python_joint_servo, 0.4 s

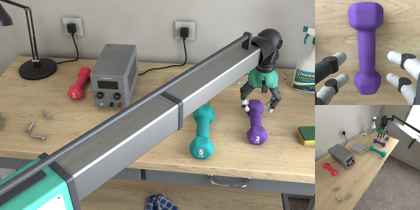R joints 36 284 318 0 -90 -126, 924 -636 101, 0 0 -100, 0 100 0, 59, tips 18 -38 146, 18 37 146, -18 38 146, -18 -37 146. Torso joints 877. Camera -123 -462 895, 78 13 -61, 14 -99 -3
arm.servo_j([0.630, 0.284, 0.318, 0.002, -1.574, -2.201])
arm.gripper.move(0.059)
arm.move_thumb(0.018, -0.038, 0.146)
arm.move_index(0.018, 0.037, 0.146)
arm.move_middle(-0.018, 0.038, 0.146)
arm.move_ring(-0.018, -0.037, 0.146)
torso.move(0.877)

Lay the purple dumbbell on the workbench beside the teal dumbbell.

arm.move_middle(-0.018, 0.039, 0.146)
arm.move_ring(-0.018, -0.038, 0.146)
torso.move(0.872)
